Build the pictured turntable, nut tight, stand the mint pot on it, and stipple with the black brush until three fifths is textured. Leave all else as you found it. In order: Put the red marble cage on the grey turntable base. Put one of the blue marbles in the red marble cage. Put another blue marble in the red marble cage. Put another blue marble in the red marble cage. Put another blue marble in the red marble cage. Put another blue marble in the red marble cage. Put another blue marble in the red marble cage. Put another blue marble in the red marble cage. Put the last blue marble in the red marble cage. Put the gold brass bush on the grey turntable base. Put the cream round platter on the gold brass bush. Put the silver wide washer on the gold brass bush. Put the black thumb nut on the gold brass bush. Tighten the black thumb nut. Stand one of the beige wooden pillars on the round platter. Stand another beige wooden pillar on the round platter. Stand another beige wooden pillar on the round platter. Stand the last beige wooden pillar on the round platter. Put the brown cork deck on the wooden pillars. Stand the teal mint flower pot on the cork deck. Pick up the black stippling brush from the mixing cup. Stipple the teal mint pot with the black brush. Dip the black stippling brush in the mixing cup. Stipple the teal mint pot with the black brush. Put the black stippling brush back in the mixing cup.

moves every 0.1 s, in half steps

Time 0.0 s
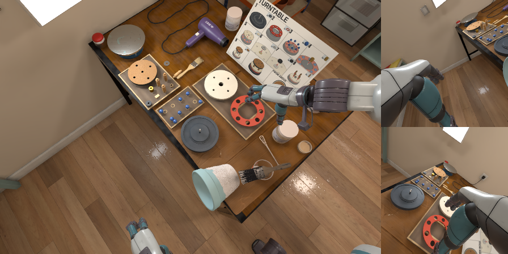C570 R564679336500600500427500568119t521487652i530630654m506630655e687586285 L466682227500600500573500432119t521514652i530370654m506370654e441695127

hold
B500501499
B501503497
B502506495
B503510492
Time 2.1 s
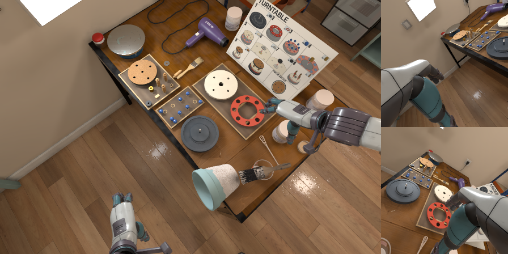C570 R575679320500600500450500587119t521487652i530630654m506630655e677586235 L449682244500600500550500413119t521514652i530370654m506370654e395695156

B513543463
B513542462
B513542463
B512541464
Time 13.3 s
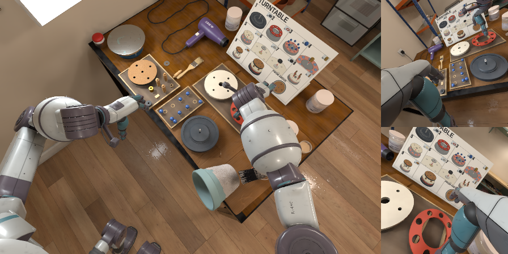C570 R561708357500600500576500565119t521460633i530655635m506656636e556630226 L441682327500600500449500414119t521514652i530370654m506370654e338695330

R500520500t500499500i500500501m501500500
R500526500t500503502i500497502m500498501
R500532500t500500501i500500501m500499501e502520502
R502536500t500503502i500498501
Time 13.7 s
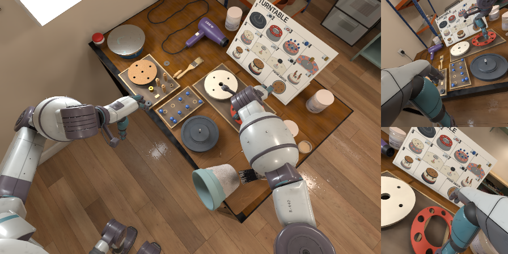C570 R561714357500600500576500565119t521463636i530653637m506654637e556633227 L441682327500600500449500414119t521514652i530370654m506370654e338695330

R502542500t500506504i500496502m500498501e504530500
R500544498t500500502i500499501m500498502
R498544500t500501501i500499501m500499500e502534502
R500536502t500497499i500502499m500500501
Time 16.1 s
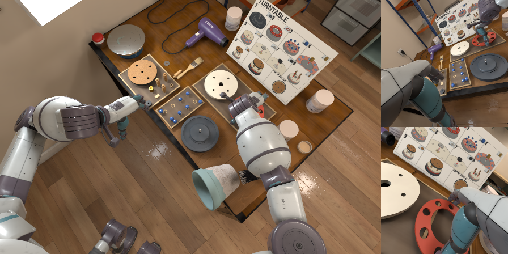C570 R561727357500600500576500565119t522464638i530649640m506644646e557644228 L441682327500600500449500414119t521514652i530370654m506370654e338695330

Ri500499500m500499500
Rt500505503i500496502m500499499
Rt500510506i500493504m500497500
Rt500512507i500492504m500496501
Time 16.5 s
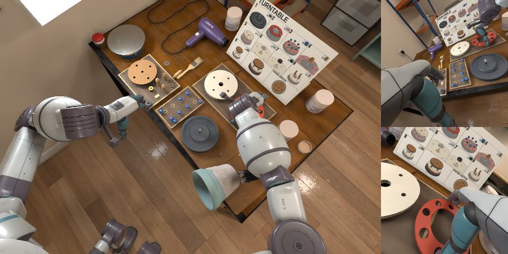C570 R561727357500600500576500565119t522467641i530645643m506644646e557644228 L441682327500600500449500414119t521514652i530370654m506370654e338695330

Rt500509505m500495501
Rt499509505i500494503m500493502
R500500500t499510504i500493503m500492502
R500496500t499511505i500492504m500491504
R500492500
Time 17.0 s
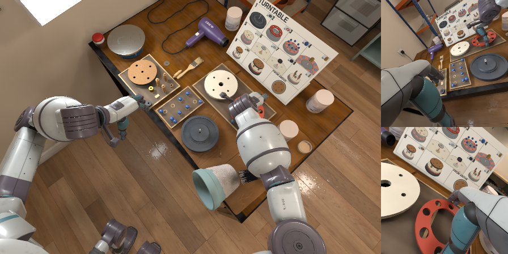C570 R561726357500600500576500565119t522469642i530644643m506644646e557644228 L441682327500600500449500414119t521514652i530370654m506370654e338695330

R500488500m500490503
R500484500
R500482498
R500480498
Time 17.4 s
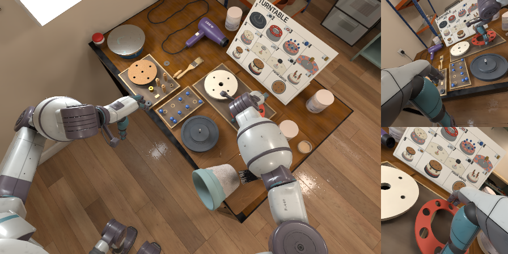C570 R561724357500600500576500565119t522469643i530644644m505644647e557642227 L441682327500600500449500414119t521514652i530370654m506370654e338695330

R500482500
R500486500
R500492500
R500496500
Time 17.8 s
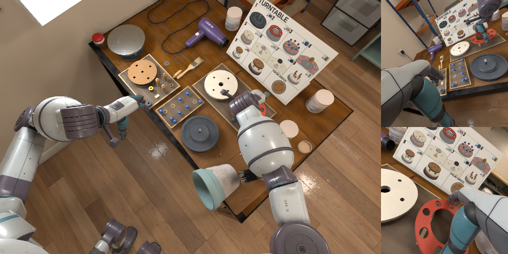C570 R561721357500600500576500565119t522469643i530644644m505644647e557641227 L441682327500600500449500414119t521514652i530370654m506370654e338695330

Rt498509503i499492503m501490502
R500498500
hold
hold
R496492498
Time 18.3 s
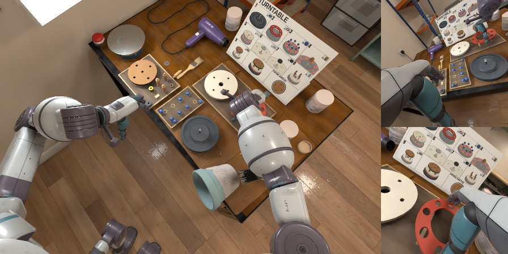C570 R561720357500600500576500565119t522470643i530644644m506644647e557640227 L441682327500600500449500414119t521514652i530370654m506370654e338695330

R492484496
R486472492t498507503i499490504m501489503
R480466490
R474456487
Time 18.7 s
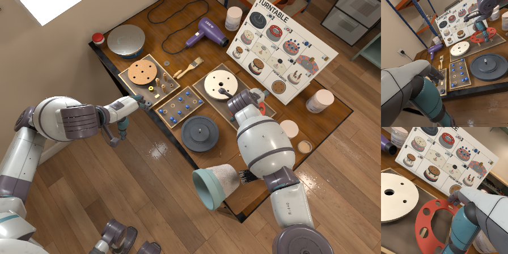C570 R558715355500600500576500565119t522470643i530644644m506644647e558638226 L441682327500600500449500414119t521514652i530370654m506370654e338695330

R468450485e506478484
R457456479500496500500
R445474475498492500500
R439486473498488500500
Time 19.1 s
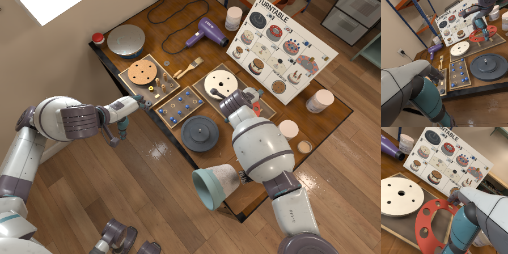C570 R548707351501600500574499568119t522470643i530644644m506644647e559633222 L441682327500600500449500414119t521514652i530370654m506370654e338696330

R435498470498488502500t498506502m501489503
R437500468500488502500
R437500468500488502500e508500484
R437500470498486500500
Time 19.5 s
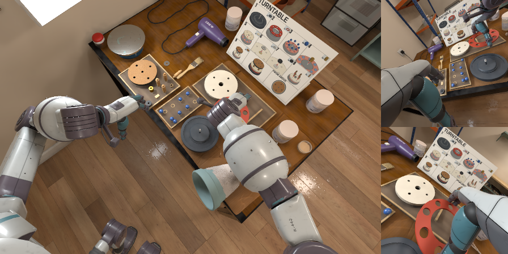C570 R535707344500600500568500574119t522470642i530644644m506644647e561632219 L441682327500600500449500414119t521514652i530370654m506370654e338695330

R435502470498486500500
R435502470500486502500
R435500470500488502500
R435498468498488502500e504500492
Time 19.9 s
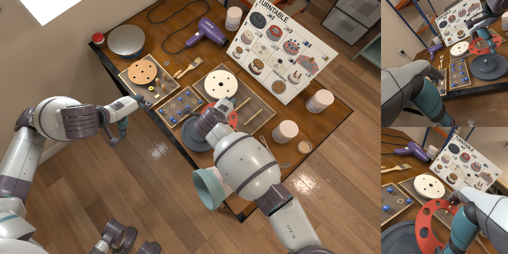C570 R524708339500600501561499579119t522470642i530644644m506644647e561631217 L441682327500600500449500414119t521514652i530370654m506370654e338695330

R435500468498486500500
R435500468498486500500
R437500470500488500500
R439508471500488502500
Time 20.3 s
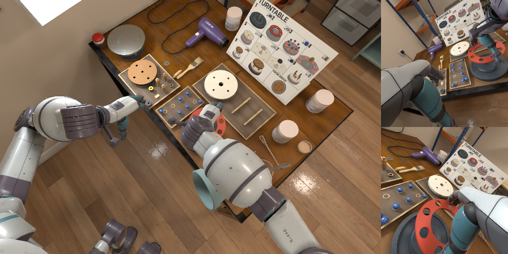C570 R509708332501600501553499585119t522470643i530644644m506644647e562630216 L441682327500600500449500414119t521514652i530370654m506370654e338695330

R447524473498490502500
R466540483498494502500m501488503e500522508
R486550494
R500550500
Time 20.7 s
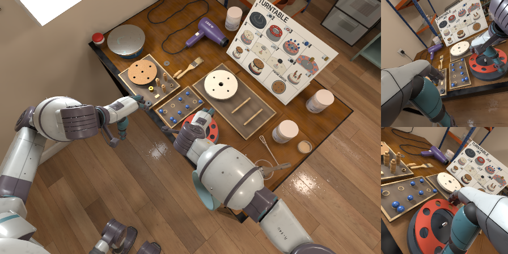C570 R503716329500600500550500587119t522470642i530644644m506644647e561633218 L441682327500600500449500414119t521514652i530370654m506370654e338696330

R502538502
R500528500
R500516500
R500506500
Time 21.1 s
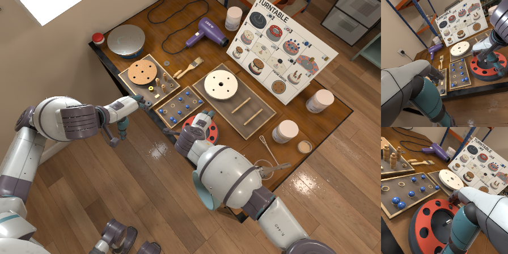C570 R504721329500600500550500587119t522470643i530644644m506644647e561636219 L441682327500600500449500414119t521514652i530370654m506370654e338695330

R500502500
hold
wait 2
R500502502i500489504m501487503
R502504502
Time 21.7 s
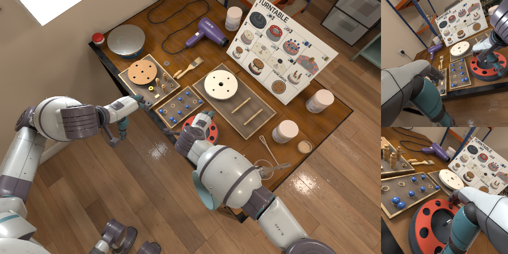C570 R504721329500600500550500587119t522470642i530644644m506644647e561636219 L441682327500600500449500414119t521514652i530370654m506370654e338695330

R502506502
R502508500
R500508500
R500508500
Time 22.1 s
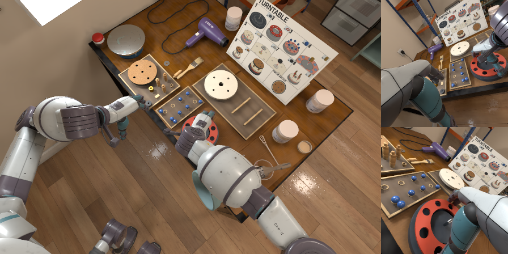C570 R504723329500600500550500587119t522470642i531644644m506644647e561637219 L441682327500600500449500414119t521514652i530370654m506370654e338695330

R500506502
R502504500e502510498
hold
hold
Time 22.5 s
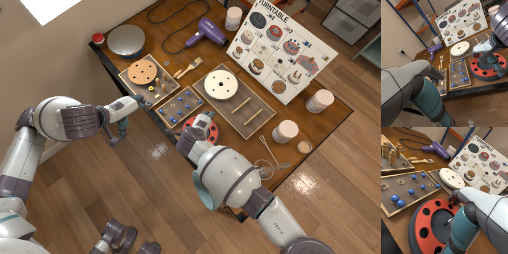C570 R504724330500600500550500587119t522470642i531644644m506644647e561638219 L441682327500600500449500414119t521514652i530370654m506370654e338695330

hold
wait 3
R498500500
hold
Rt498504502i499492504m501490503
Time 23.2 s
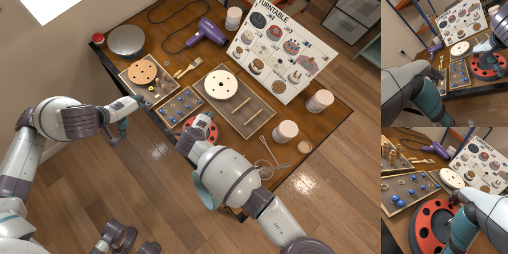C570 R504724330500600500550500587119t522470642i531644644m506644647e561638219 L441682327500600500449500414119t521514652i530370654m506370654e338695330

Rt499501501i500497501m500497501
Rt500500499i500500499m500500499
Rt499499499i500501499m500500499
Rm500500499
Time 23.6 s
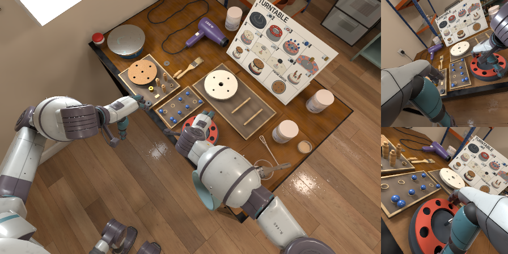C570 R504724330500600500550500587119t522470642i531646642m506646646e561638219 L441682327500600500449500414119t521514652i530370654m506370654e338695330

Rt500498499i500500499m500500499
Rt500497499i500501499m500502499
Rt500494497i500507495m500507494
Rt500495495i499509493m500509492
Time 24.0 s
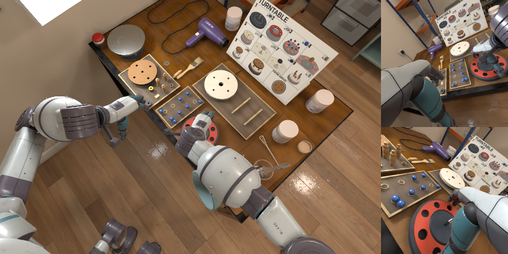C570 R504724330500600500550500587119t522466641i531647641m506648644e561638219 L441682327500600500449500414119t521514652i530370654m506370654e338695330

Ri499507495m500507493
Rt500499497i499502498
Rm500500499
Rt500499497i500501499m500501498
Rt500495495i500504496m500504496
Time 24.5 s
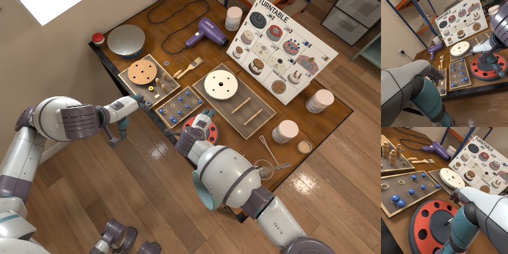C570 R504724330500600500550500587119t522462635i530654636m506654637e561638219 L441682327500600500449500414119t521514652i530370654m506370654e338695330

hold
Ri500503497
Rt500499499
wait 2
R500494502
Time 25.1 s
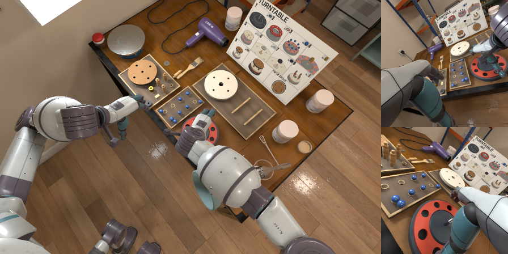C570 R504724330500600500550500587119t521458632i530658632m506658634e561638219 L441682327500600500449500414119t521514652i530370654m506370654e338695330

R500486502t500499499m500501499
R498476502
R498470500i500501499m500501499
R498462500t500499499
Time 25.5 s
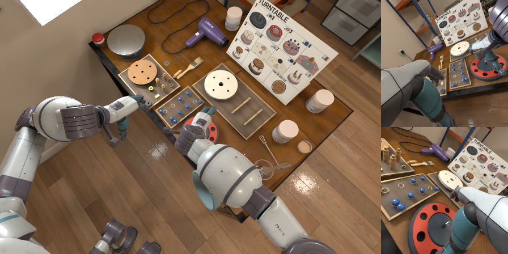C570 R504719330500600500550500587119t521458631i530658632m506659633e561636219 L441682327500600500449500414119t521514652i530370654m506370654e338695330

R500456500t500498499i500501499m500501499
R500454500i500501499
R502456500e502482490
R502460500
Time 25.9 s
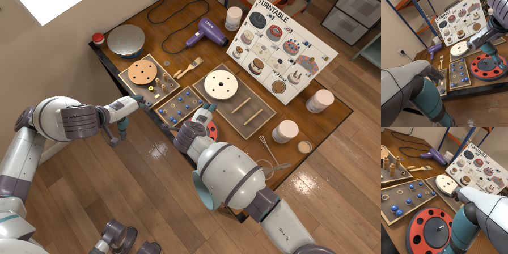C570 R504711330500600500550500587119t521456630i530659631m506660632e561631217 L441682327500600500449500414119t521514652i530370654m506370654e338695330

R502468500
R500478500
R498484500
hold
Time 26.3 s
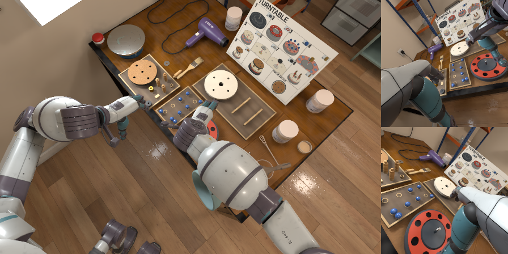C570 R504705330500600500550500587119t521456630i530659631m506660632e561628217 L441682327500600500449500414119t521514652i530370654m506370654e337695330

hold
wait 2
Rt500503503i500496505m500498502
Rt501511510i500493510m500492508
Rt502520517i500478519m500485514
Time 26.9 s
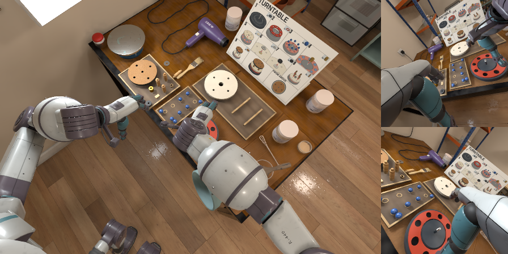C570 R504705330500600500550500587119t521461636i530656637m506656637e561628217 L441682327500600500449500414119t521514652i530370654m506370654e337695330

Rt501524517i500475518m500474519
Rt500521512i500482511m500481514
Rt500513506i500488506m500486509
Rt499506502m500493503
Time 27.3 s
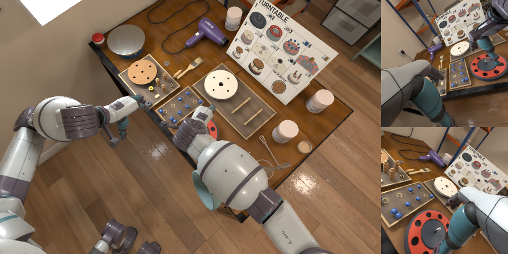C570 R504705330500600500550500587119t522485651i530631653m506634654e561628217 L441682327500600500449500414119t521514652i530370654m506370654e337695330

hold
R502498500500498500500
R506496502500496500500
R510492504500492500500
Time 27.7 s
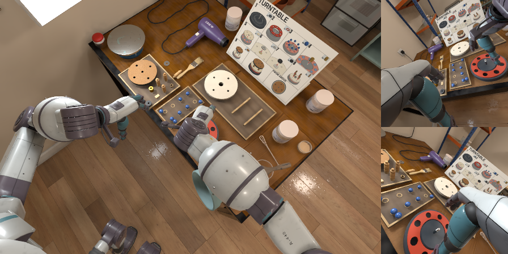C570 R504705330500600500549500587119t521486651i530630653m506630654e561628216 L441682327500600500449500414119t521514652i530370654m506370654e337695330

R514486506500486500500
R518480508500482500500
R524474509500478500500
R530472511502474500500e513502468
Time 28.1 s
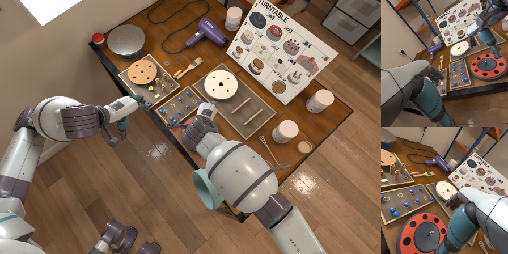C570 R508701331500600499538500593119t521486651i530630653m506630654e563627212 L441682327500600500449500414119t521514652i530370654m506370654e337695330

R534472511502470500500
R536476511500468502500
R542476513500468502500
R546486511500468500500
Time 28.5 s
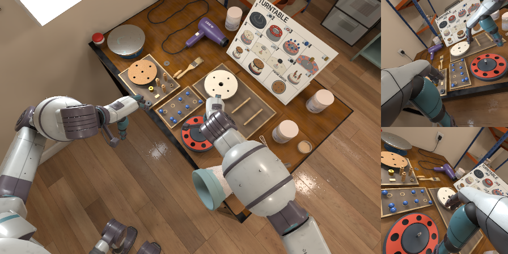C570 R516696334500600500514500599119t521486651i530630653m506630654e565627206 L441682327500600500449500414119t521514652i530370654m506370654e338695330

R552492509500470500500
R554496507500470502500
R558500507500468502500e512526480
R560500507502468500500
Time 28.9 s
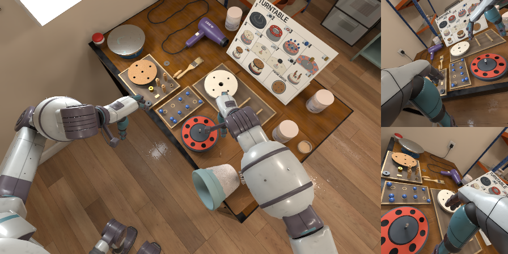C570 R525695335500600500495500600119t521486651i530630653m506630654e567629202 L441682327500600500449500414119t521514652i530370654m506370654e338695330

R560502509502468500500
R558502509500468500500
R558502509500468500500
R558500509500468500500
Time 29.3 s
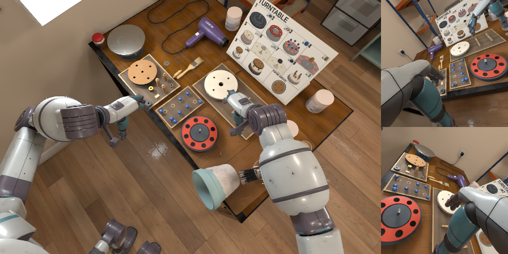C570 R539695337500600500470500595119t521486651i530630653m506630654e568635201 L441682327500600500449500414119t521514652i530370654m506370654e338695330

R558502507500468500500
R556502509500468500500
R552502509498472500500
R546500509498474500500
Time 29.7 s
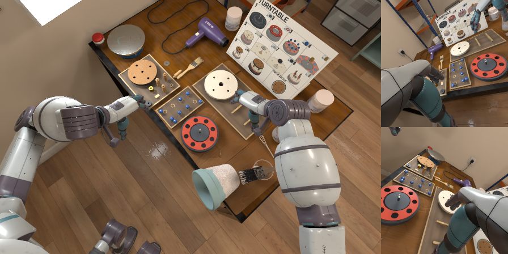C570 R550695338500600500450500587119t521486651i530630653m506630654e567640205 L441682327500600500449500414119t521514652i530370654m506370654e338695330

R538500507500478500500
R532500505500482500500
R524500503500488498500
R514500504500492498500
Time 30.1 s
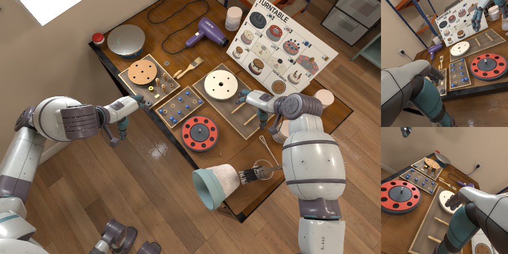C570 R555695339500600500441500581119t521486651i530630653m506630654e566642209 L441682327500600500449500414119t521514652i530370654m506370654e338695330

R506500502
R502500500
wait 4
Li501500500
Li502500500m502500500
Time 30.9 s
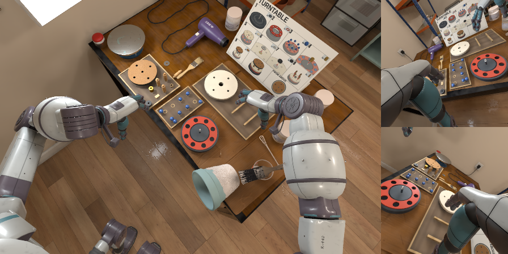C570 R556695340500600500440500580119t521486651i530630653m506630654e566642209 L441682327500600500449500414119t521514652i530371654m506370654e338695330

Li503500500m503500500
hold
hold
Li501500500
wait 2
L508502504500502500500i500501500e496492502
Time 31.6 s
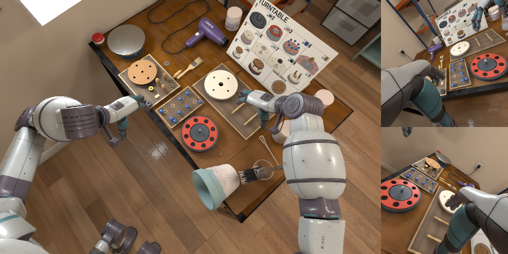C570 R556695340500600500440500580119t521486651i530630653m506630654e566642209 L441682327500600500449500414119t521514652i533371654m509370654e338695330

Re500508502 L516506510500506500500t500499500i500504501m500502500e492484504
L524510517500510500500t500499500i500503501m501500500e486474508
L533512523500512500500t500490503i500507502m500507501e484466510
L543514529500516498500t500495501i500502500m500501500e482456512
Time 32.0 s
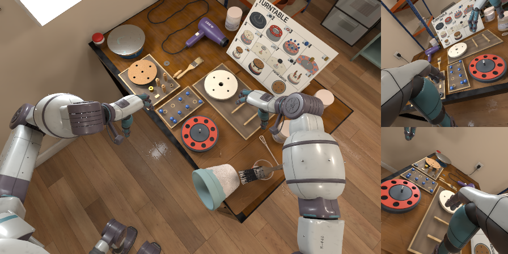C570 R556695340501600500440500580119t521486651i530630653m506630654e566644209 L444684330499600500445500416119t522512652i533374655m509371654e336690332

L551514535500520498500t500493501i500505500m500504500e492464510
L555518537500522498500i500505499m500505499
L561518539500522498500t500495500m500509500
L563522540500522498500t500493500i500506500m500511500
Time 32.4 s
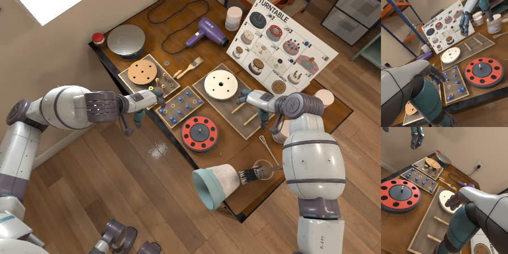C570 R556695340501600500440500580119t521486651i530630653m506630654e566643209 L456687337499600500433499426103t522504654i533382655m509379654e338687333

L563520542500524498500t500491500i500505500m500511500
L563520542500524498500t500490500i500508500m500511500
L563520540500524498500t500490500i500509500m500511500
L559526539502522498500t500490500i500510500m500511500e532506501
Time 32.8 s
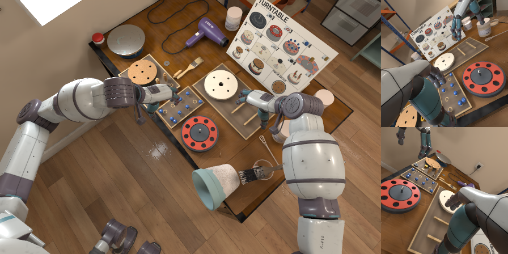C570 R556695340501600500440500580119t521486651i530630653m506630654e566643209 L467691345499600499423499436084t522494654i533389655m509391654e346689334

L555532537502522498500t500491500i500511500m500505500
L545546533502520498500t500491500i500511500m500505500
L537560525500518498500t500491500i500510500m500506500
L526566517500514498500t500491500i500505500m500509500
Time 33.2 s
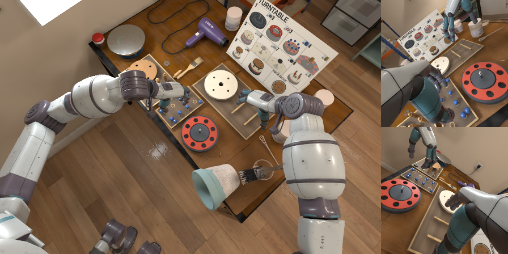C570 R556695340500600500440500580119t521486651i530630653m506630654e566643209 L478700352499600500414499449059t522482654i533403655m509400655e351691334

L518566512500512498500t500491500i500505500m500511500
L510558510500510498500t500498500i500505500m500505500
L508548508500510498500t500497500i500505500m500505500
L504534506t500496500i500505500m500504500
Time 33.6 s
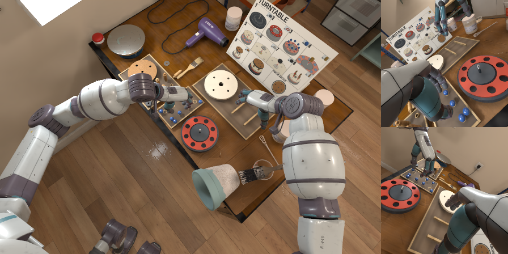C570 R556695340500600500440500580119t521486651i530630653m506630654e566643209 L481712354499600499410499456045t522475654i533410655m509409655e351697331

L502522504502504498500t500491498i500503499m500505499
L500510502t500499500i500501500m500501500
Lt500498500i500501500m500501500
Lt501489498i500506499m500506499
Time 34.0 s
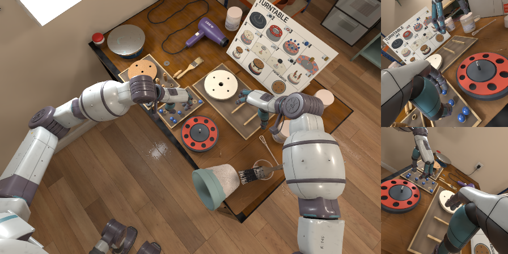C570 R556695340500600500440500580119t521486651i530630653m506630654e566643209 L481715355500600500409500458037t522471653i533412654m509413654e350698331

Lt500501500i500501500m500500501
Lt499503500m500499500
Lt499507501
hold
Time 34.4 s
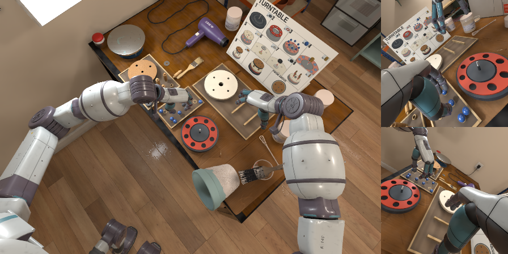C570 R556695340500600500440500580119t521486651i530630653m506630654e566643209 L481715355500600500409500458036t521470653i533414654m509414654e350698331

hold
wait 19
L500506500
L500512500
L498518498
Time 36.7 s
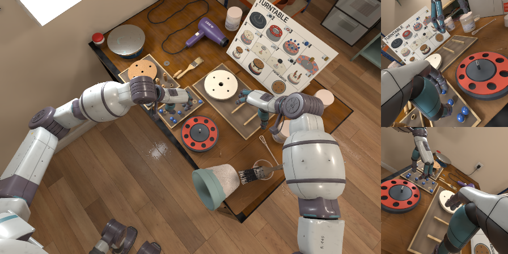C570 R556695340500600500440500580119t521486651i530630653m506630654e566643209 L481716355500600500409500458037t521471653i533413654m509413654e350699330

L498522500t500499500i500501500m500501500
L498528500e492506498
L498534500
L498530500
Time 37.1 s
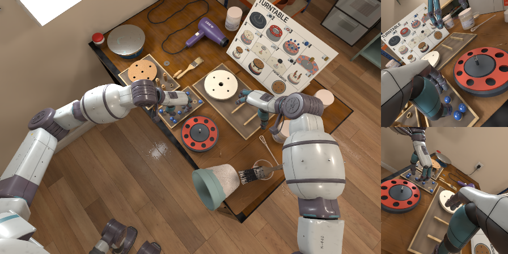C570 R556695340500600500440500580119t521486651i530630653m506630654e566644209 L481721355500600500409500458035t521470653i533414654m509414654e349700330

L498526498i500499500
L500516498i501500500
L500512498
Li500501500
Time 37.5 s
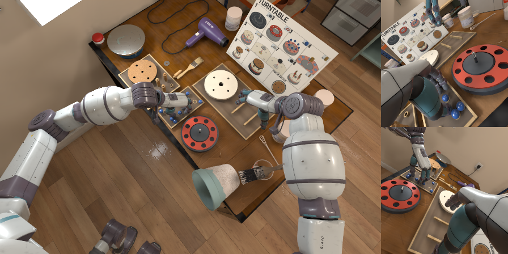C570 R556695339501600500440500580119t521486651i530630653m506630654e566643209 L481724354501600501409501458034t521469653i534414654m509415654e348702329

L500510500498500502500
Lt501497500i500503500m500502501
Lt501494500i500506500m500505501
Lt501491500i500509500m500508501
